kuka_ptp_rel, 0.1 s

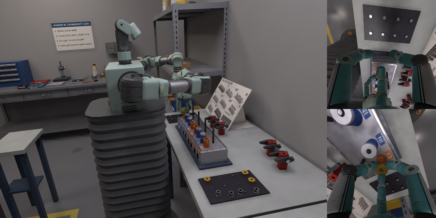R joints 83 -16 -91 82 -132 109 123, 377 194 138, 0 0 -100, -50 87 0, 21, tips 0 -18 146, 16 9 146, -17 10 146. L joints 91 72 -83 124 -126 119 47, 377 359 224, 0 0 -100, 82 57 0, 41, tips 0 28 146, 25 -14 146, -25 -14 147. Torso joints 455. Base. Camera 34 -1056 625, 15 93 -34, 98 -18 -6

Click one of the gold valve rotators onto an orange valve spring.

R: PTP_REL {A1 -0.26, A2 -0.03, A3 -0.18, A4 -0.18, A5 -0.11, A6 -0.21, A7 -0.03}
R: GRIP(6.4)
L: PTP_REL {A1 -0.01, A2 -0.02, A3 -0.02, A4 -0.09, A5 0.00, A6 -0.02, A7 -0.06}
L: GRIP(40.7)
